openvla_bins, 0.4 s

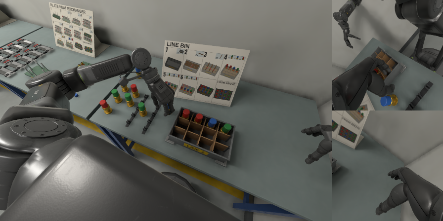R 496 122 461, 0 56 83, 46 -73 50, 96, tips 15 -12 123, 21 106 124, 4 106 125, -13 107 122, -28 104 102. L -18 -5 576, 1 56 83, -74 -55 39, 38, tips 14 -20 124, 24 -73 126, 6 -73 126, -10 -40 66, -21 -39 60. Base. Head 28 56. Camera 1476, 0 -56 -83

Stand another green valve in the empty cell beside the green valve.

128 128 128 128 128 128 255 128 128 128 128 128 128 128 128 128 128 128 128 128 128 128 128 128 128 128 128 128 102 128 128 128 128 128 128 128 128 128 128 128 128 128 128 128 114 113 143 128 128
